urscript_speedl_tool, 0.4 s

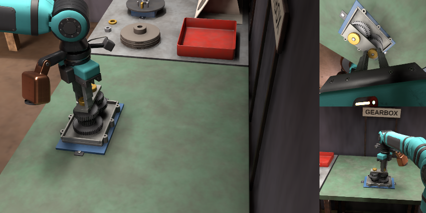R -202 610 808, 0 100 0, 72 0 -70, 26. Camera 1563, -1 62 79, 100 1 0

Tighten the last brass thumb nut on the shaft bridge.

speedl(in_tool([0.000, 0.001, 0.000, 0.00, 0.00, 0.53]), a=5)
rq_move(254)
